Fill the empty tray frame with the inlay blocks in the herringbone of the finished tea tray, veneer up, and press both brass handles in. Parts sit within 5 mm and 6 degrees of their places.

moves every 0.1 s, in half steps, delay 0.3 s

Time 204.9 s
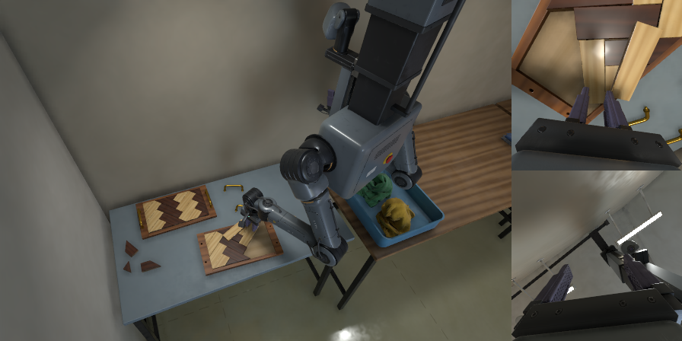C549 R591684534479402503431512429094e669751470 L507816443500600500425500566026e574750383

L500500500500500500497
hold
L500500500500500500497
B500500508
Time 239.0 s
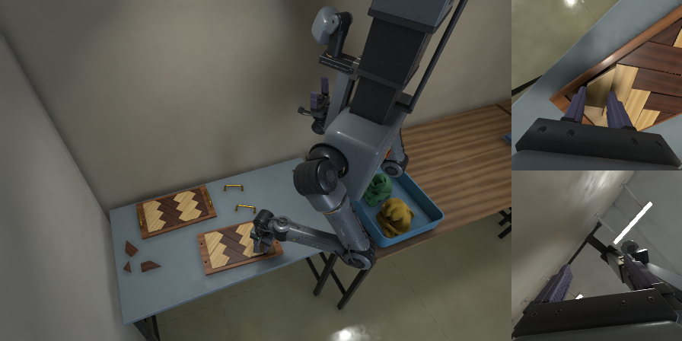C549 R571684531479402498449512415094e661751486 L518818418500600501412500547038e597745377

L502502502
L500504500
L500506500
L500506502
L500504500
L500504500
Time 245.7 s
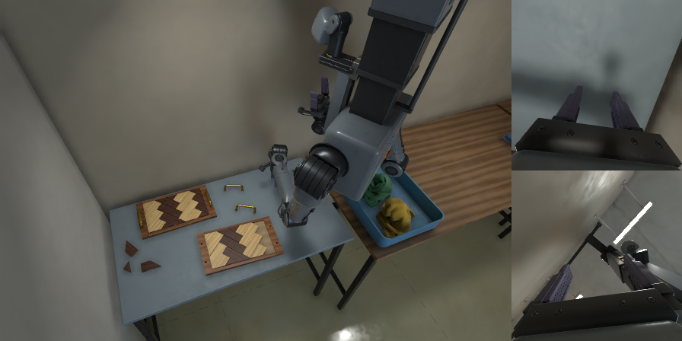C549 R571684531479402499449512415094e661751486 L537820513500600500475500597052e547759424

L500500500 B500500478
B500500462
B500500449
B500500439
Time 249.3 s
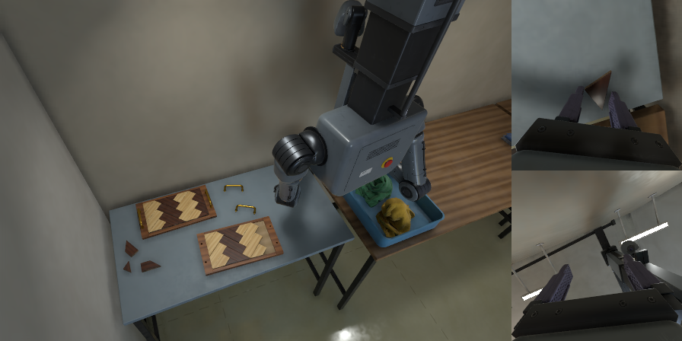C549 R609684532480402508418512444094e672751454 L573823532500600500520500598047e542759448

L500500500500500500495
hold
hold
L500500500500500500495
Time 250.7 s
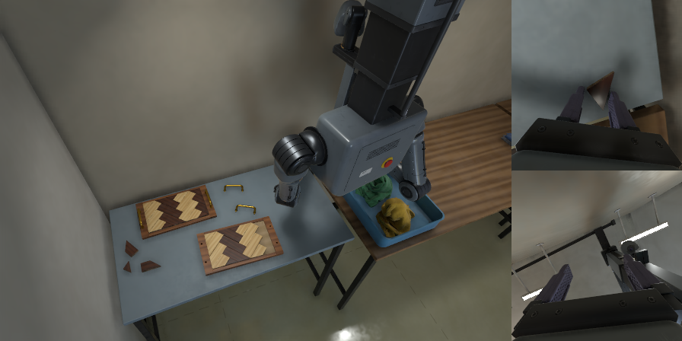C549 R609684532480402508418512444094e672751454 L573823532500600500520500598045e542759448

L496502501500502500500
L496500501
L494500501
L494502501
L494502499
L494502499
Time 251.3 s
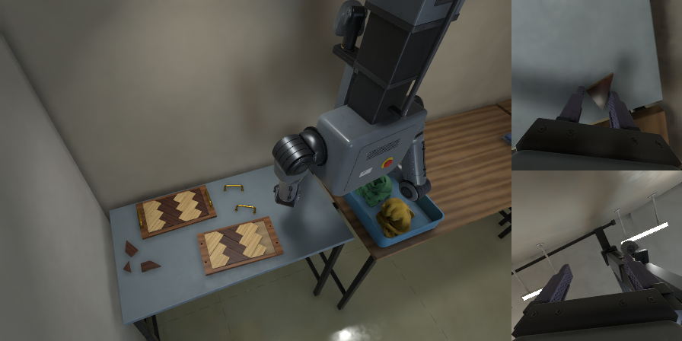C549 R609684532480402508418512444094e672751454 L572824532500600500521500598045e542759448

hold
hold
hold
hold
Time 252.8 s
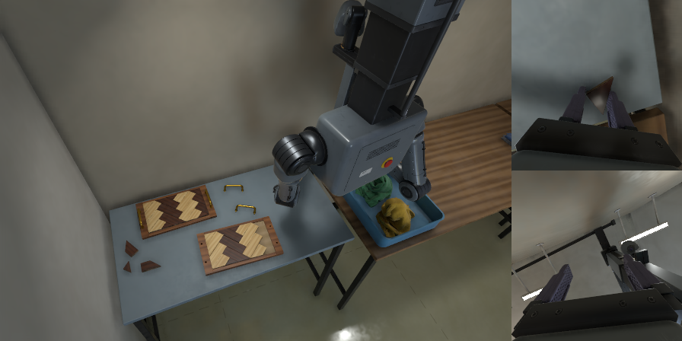C549 R609684532480402508418512444094e672751454 L571824532500600500521500598040e541759448

hold
L500500500500500500495
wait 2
L500496500
L500492500
L500488500
L500484500500498500500
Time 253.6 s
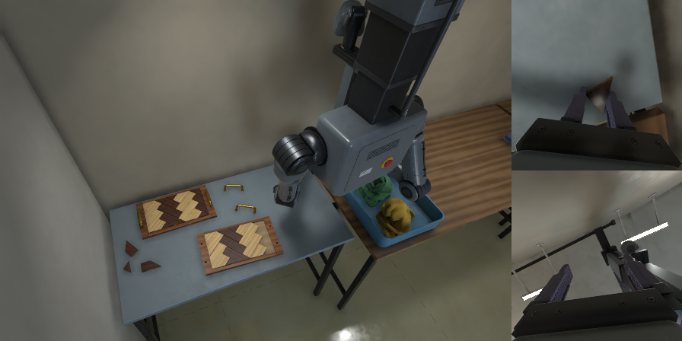C549 R609684532480402508418512444094e672751454 L571824532500600500522500598038e541759448

L500476500500496500500
L498470498500490500500
L491472491500480500500
L485482481500472500500
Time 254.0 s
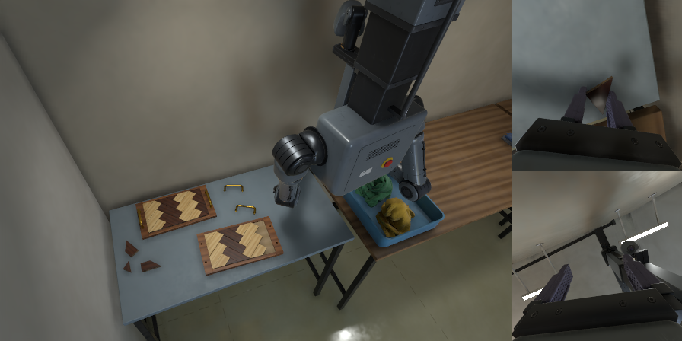C549 R609684532480402508418512444094e672751454 L571821532500600500521500598038e542759447

L483492477498470500500
L484498475498470500500
L482500471500468502500
L479500468500468502500
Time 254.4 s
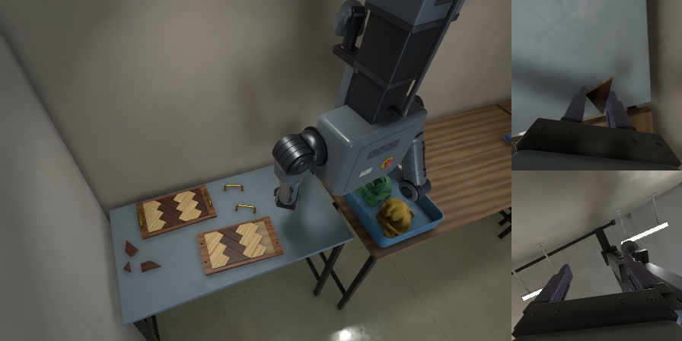C549 R609684532480402508418512444094e672751454 L569816530501600500507500600038e542760444

L478500470500468500500
L478498474500468500500
L480498473500470500500
L480498471500470500500
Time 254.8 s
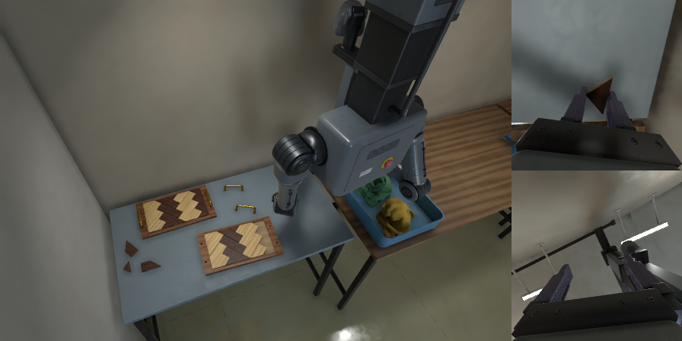C549 R609684532480402508418512444094e672751454 L565815524500600500483500599038e540761437

L480502471500468500500
L480502475500468500500
L480502475500468500500
L482500473500468500500
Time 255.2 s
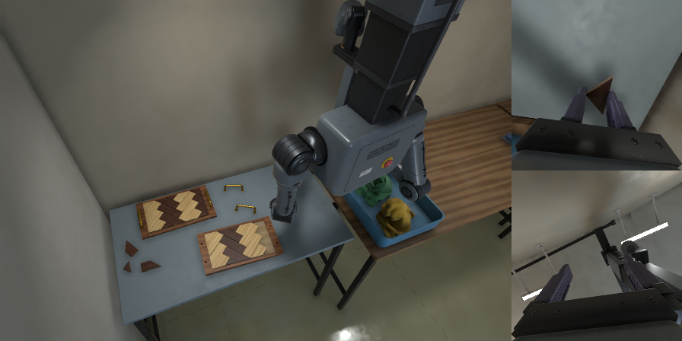C549 R609684532480402508418512444094e672751454 L560815518500600500460500591038e537762430

L482500471498470500500
L482500473500470500500
L480502475500468502500
L478502472500468500500
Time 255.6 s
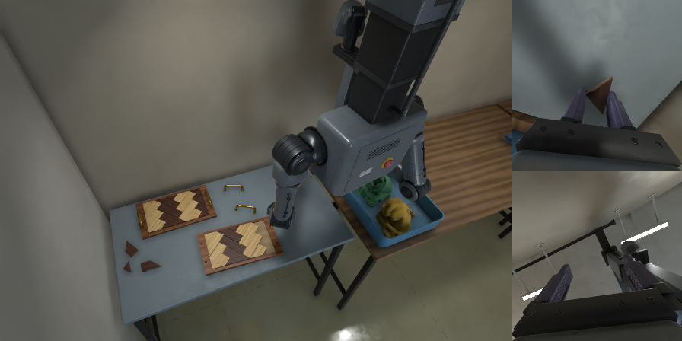C549 R609684532480402508418512444094e672751454 L556815512501600501438500578038e535762423

L478502474500470500500
L478502474500470500500
L478498474500468500500
L480498475500468500500
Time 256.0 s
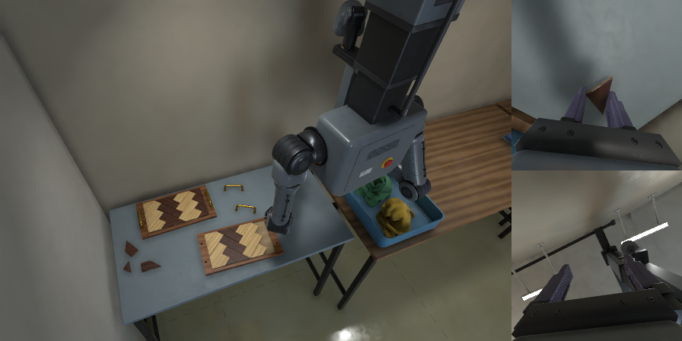C549 R609684532480402508418512444094e672751454 L551815506500600501421500561038e532762417

L480500475500468500500
L480498473500468500500
L482498471500468500500
L480500471500470502500
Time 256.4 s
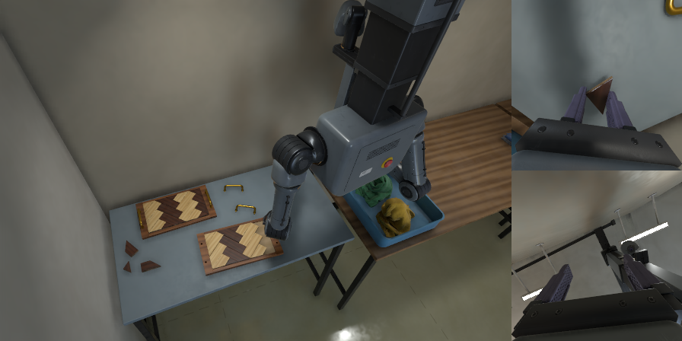C549 R609684532480402508418512444094e672751454 L546815500500600501408500540038e530761411

L480500471498470500500
L480498473500468500500
L482500473500468500500
L482500473500470500500
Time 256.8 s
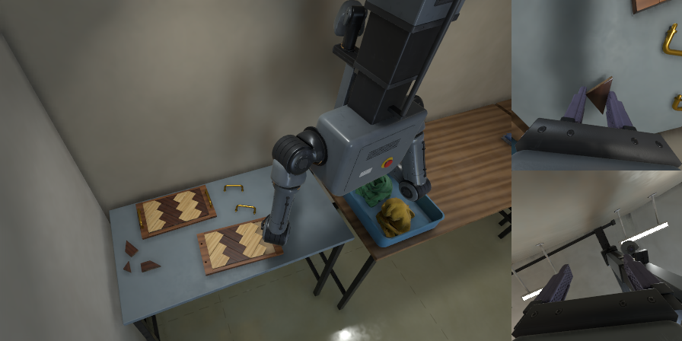C549 R609684532480402508418512444094e672751454 L542815494500600501401500517038e528760405

L480500471500468500500
L480500471500468502500
L480500473500468500500e491492480
L477500476500468500500
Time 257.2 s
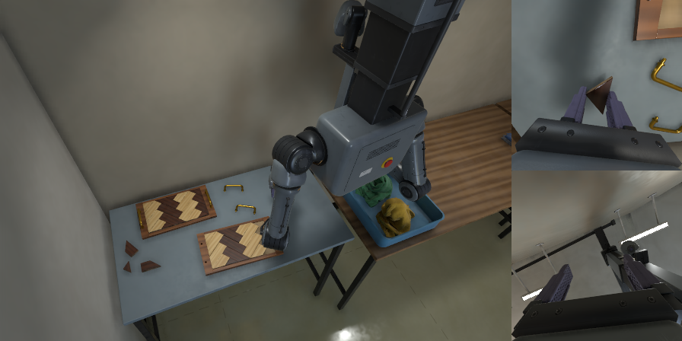C549 R609684532480402508418512444094e672751454 L538815487500600501400500492038e527758398

L480502475498470500500
L478502472498470500500
L478500472500468500500
L480500473500468502500
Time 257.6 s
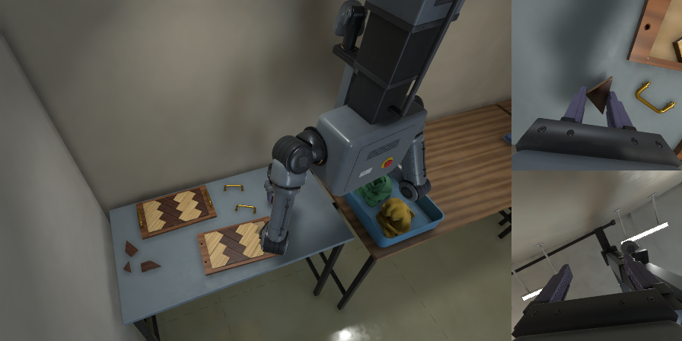C549 R609684532480402508418512444094e672751454 L533815481500600501405500467038e526756393

L480500473500468502500
L478498472500468500500
L480498473500468500500
L480500475500470500500
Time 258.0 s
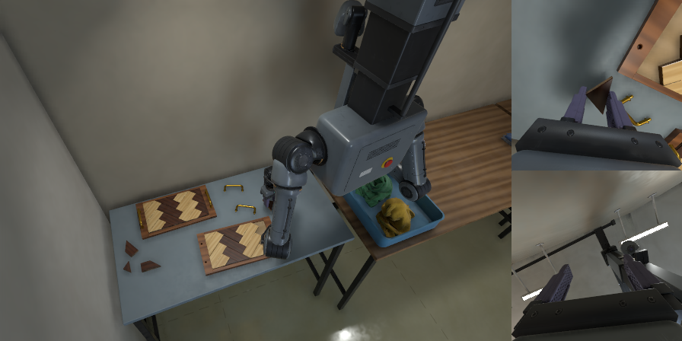C549 R609684532480402508418512444094e672751454 L528815475500600500416500446038e528754388

L479502479500480500500
L485504481500488500500
L492508489
L497508493
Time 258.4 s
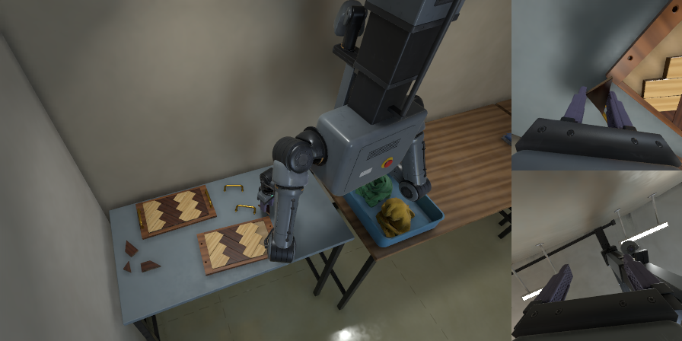C549 R609684532480402508418512444094e672751454 L524815469500600501432500427038e532752384

hold
L500502500
hold
hold
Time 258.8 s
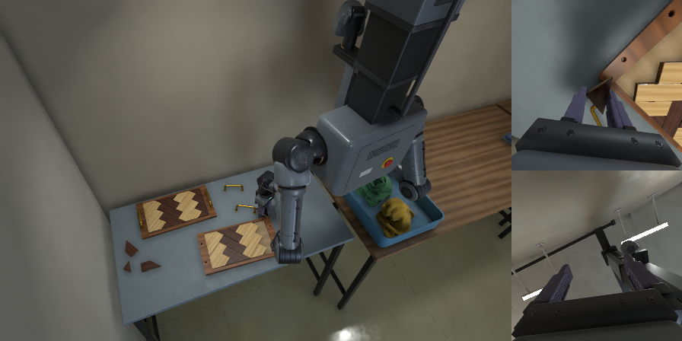C549 R609684532480402508418512444094e672751454 L521816466500600501436500423038e537752382

B500500501
B500500511
B500500528
B500500545
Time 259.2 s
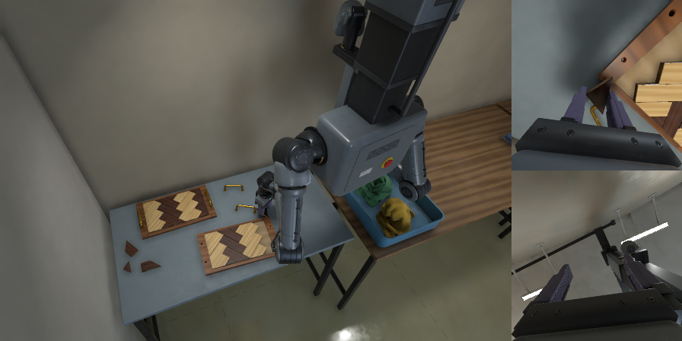C549 R609684532480402508418512444094e672751454 L521816466500600500436500423038e538752382

B500500553
B500500551
B500500541
B500500524
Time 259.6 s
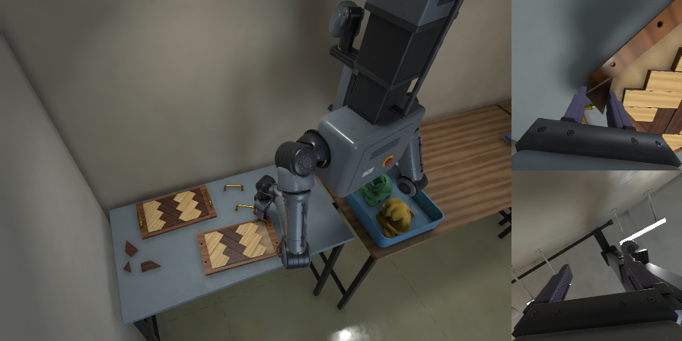C549 R601684533480402506424512436094e671751460 L520816459500600501444500417038e543752378

hold
hold
hold
hold
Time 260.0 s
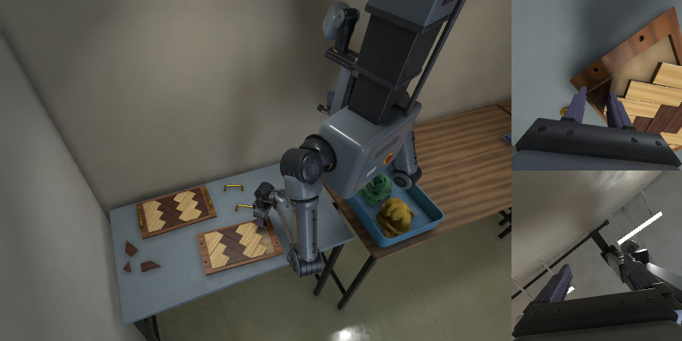C549 R591684534479402503431512429094e669751470 L519816451500600501453500412038e552752372

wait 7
L498502502
L498504502
L498506502
L500506500
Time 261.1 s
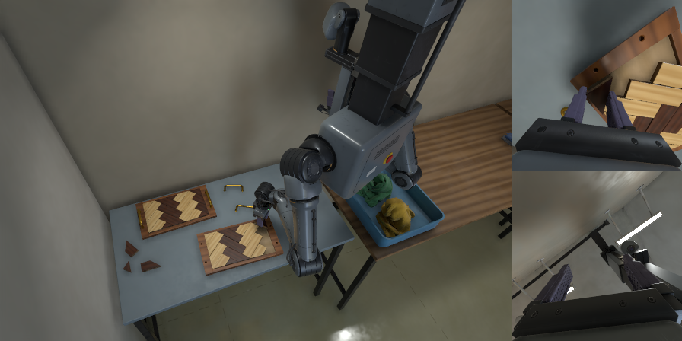C549 R592684534479402503431512429094e669751470 L519816451500600500452500412038e551752372

L502506500
L500508498
L498508498
L500506500
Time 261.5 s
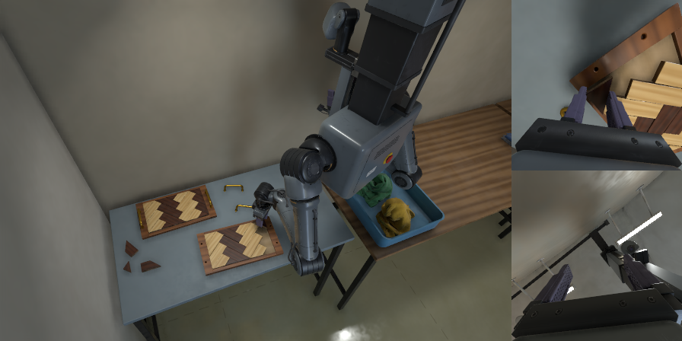C549 R592684534479402503431512429094e669751470 L518817451500600501452500412038e553752373

L500506502
L500506502
hold
hold
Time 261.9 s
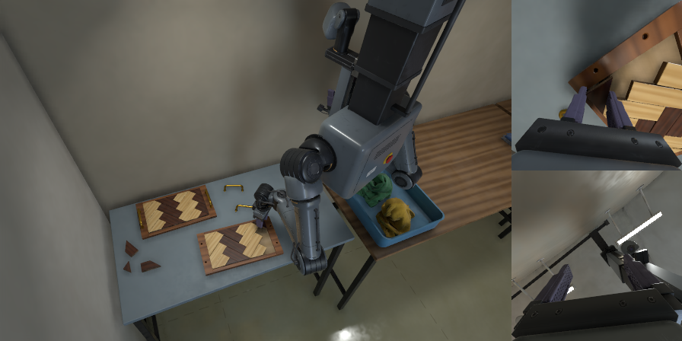C549 R592684534479402503431512429094e669751470 L518819451500600500452500412038e555752374

L502500500
hold
hold
hold
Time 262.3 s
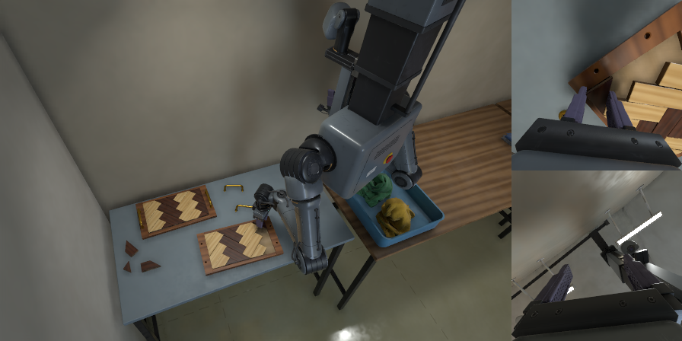C549 R592684534479402503431512429094e669751470 L518820451500600500452500412038e556752375

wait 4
L500502502500498500500
L499502504
hold
hold
hold
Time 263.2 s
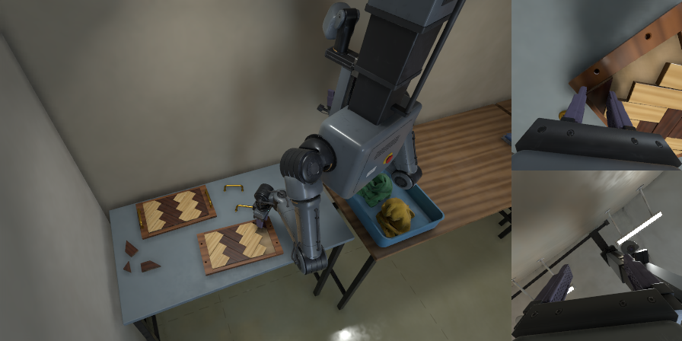C549 R592684534479402503431512429094e669751470 L519820452500600500453500412038e556752375

hold
hold
hold
hold
L500500500500500500514
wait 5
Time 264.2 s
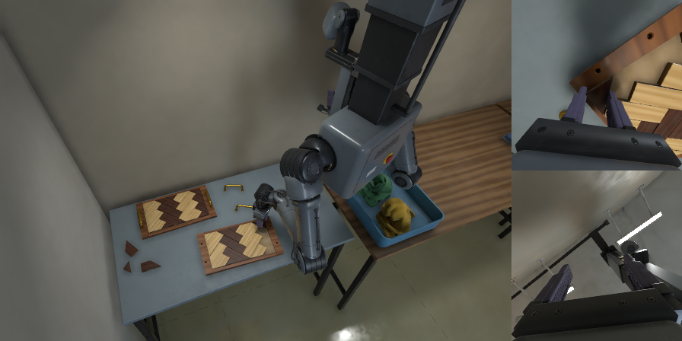C549 R592684534479402503431512429094e669751470 L519820452500600500453500412038e556753375

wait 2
L500496500
L498490500
L492484497
L483480493500498500500
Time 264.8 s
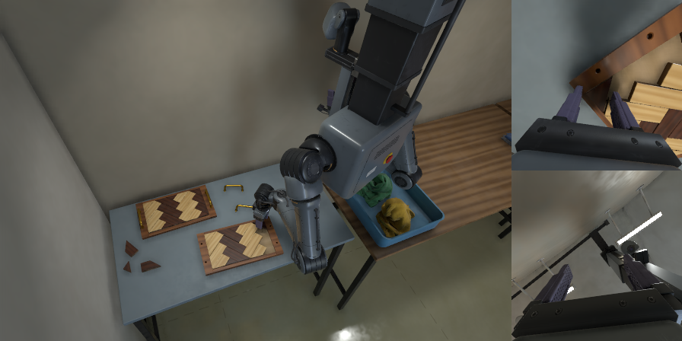C549 R592684534479402503431512429094e669751470 L519820452500600500453500412052e556753375

L458484481500494500500
L432492471500490500500
L421496463500486500500
L417498461500482500500
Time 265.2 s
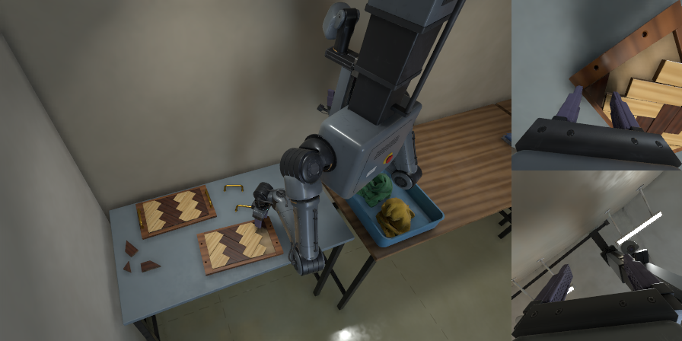C549 R592684534479402503431512429094e669751470 L517817451500600500454500411052e553752374

L415500462500482500500
L412502466498480500500
L412502466498480502500
L411502462500480502500
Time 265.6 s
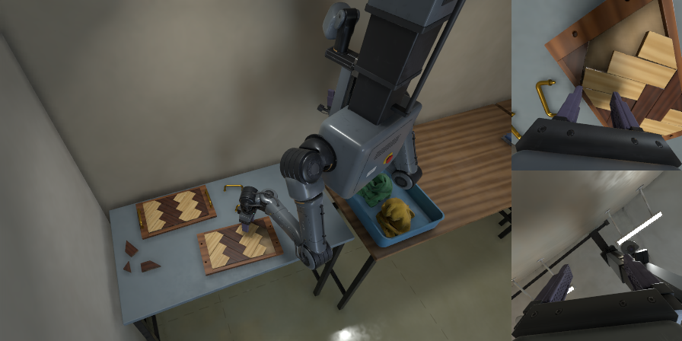C549 R592684534479402503431512429094e669751470 L500816444500600501463501407052e561754383

L413502462500480500500
L412498466500480500500
L411496464498480502500
L413494462498482502500
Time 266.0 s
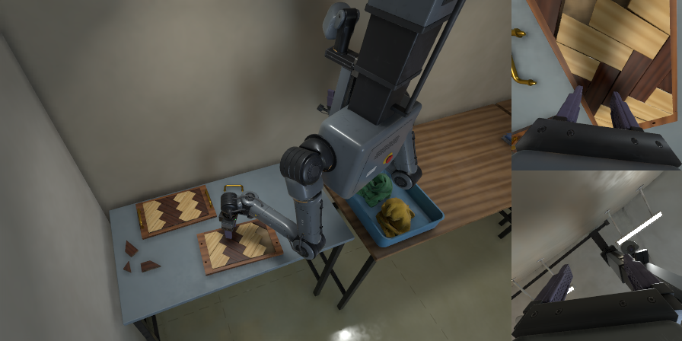C549 R591684534479402504431512429094e669751470 L481816435500600501478501403052e557759395

L413496460500482502500
L413500460500480500500
L411502460500480500500
L411500460500480502500
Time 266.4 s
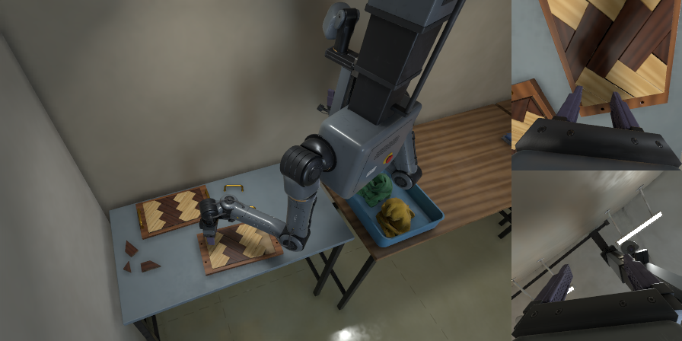C549 R591684534479402503431512429094e669751470 L461815427500600500492500400052e544762402

L411500458498480502500
L410500456498480500500
L410500456500482500500
L412498456500482502500
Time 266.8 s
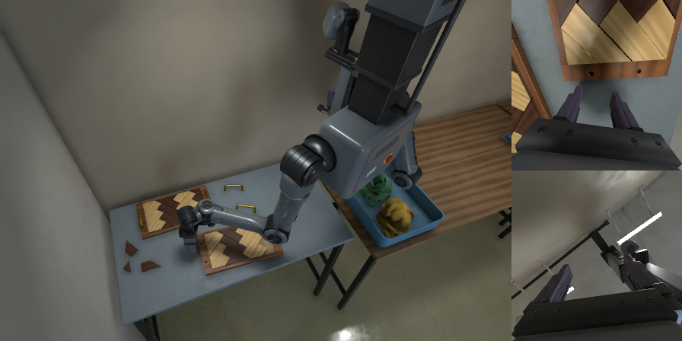C549 R591684534479402503431512429094e669751470 L442816418500600501508501400052e528761409

L413500458500480502500
L413500462500480502500
L416496465498486502500
L424496466498492502500e415440501
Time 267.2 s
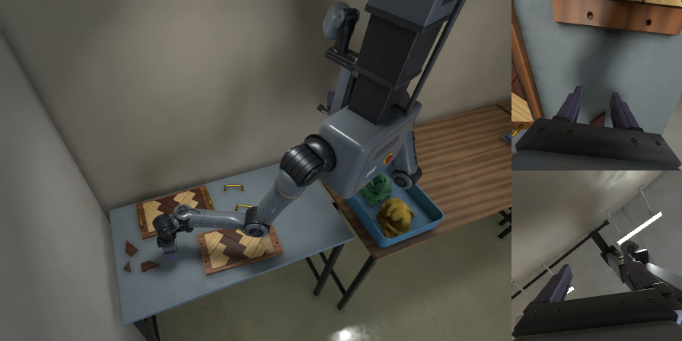C549 R591684534479402503431512429094e669751470 L422816409500600501523501403052e509756413

L440504472
L458512481500498500500
L479520489
L493520495
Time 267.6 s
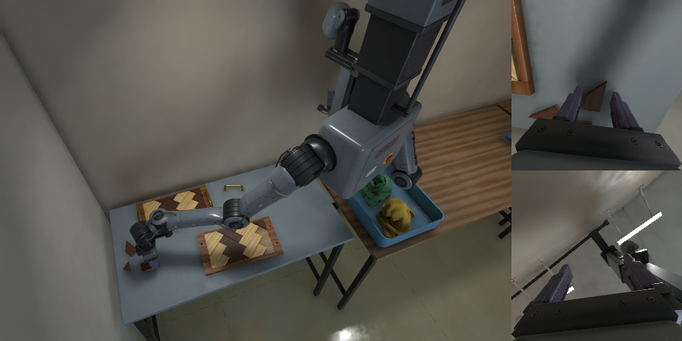C549 R591684534479402503431512429094e669751470 L404816400500600500533500406052e488744414

L498516500
L498510502500500502500
hold
hold
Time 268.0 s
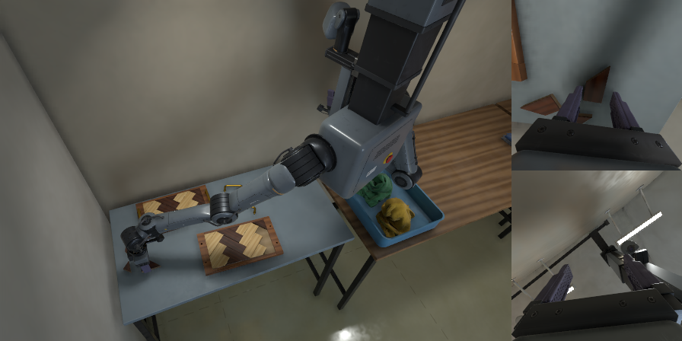C549 R591684534479402503431512429094e669751470 L398819398500600500534500406052e480736413

hold
hold
hold
hold
hold
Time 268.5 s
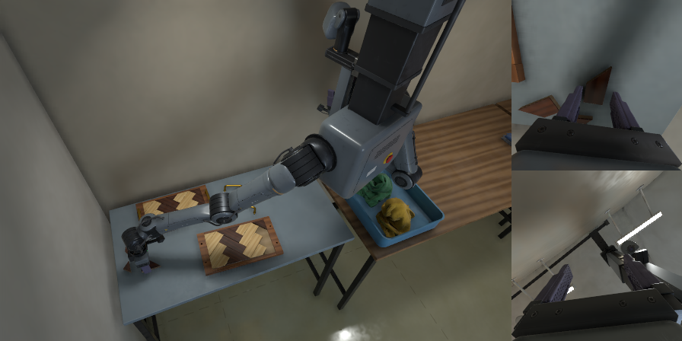C549 R592684534479402503431512429094e669751470 L397821398500600500534500406052e480736413

L500502500
L498504502
L495506503
L493508503
L495510503
L498510502
L498508500
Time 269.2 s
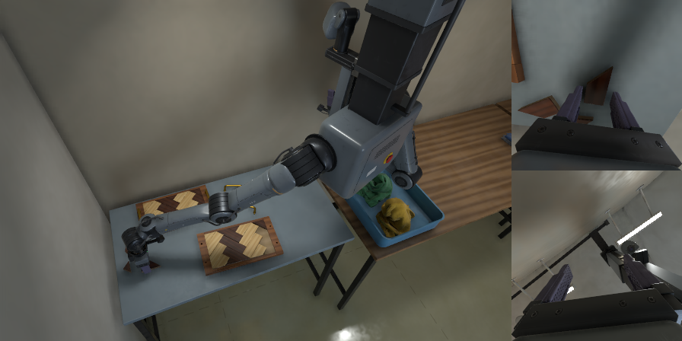C549 R592684534479402503431512429094e669751470 L397821398500600500534500406052e479735413

L498506500
hold
hold
hold
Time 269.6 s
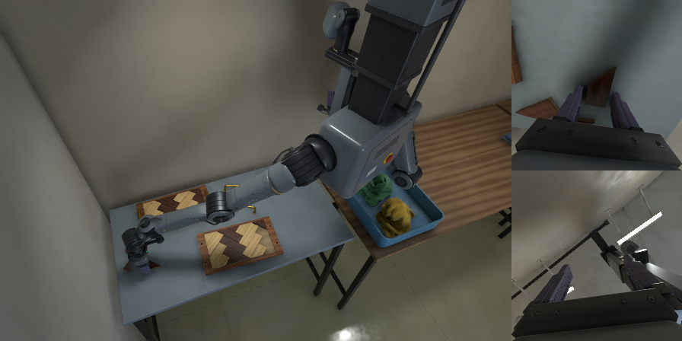C549 R592684534479402503431512429094e669751470 L396824398500600500534500406052e477733413

hold
hold
L500500500500500500495
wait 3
L500500500500500500495
hold
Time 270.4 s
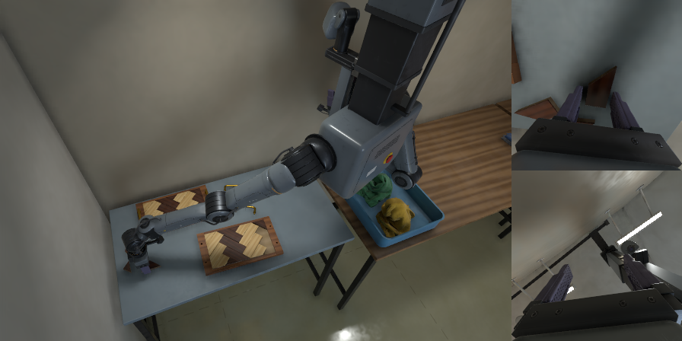C549 R592684534479402503431512429094e669751470 L396824398500600500534500406052e476733412

L500500500500500500495
hold
L500500500500500500495
hold
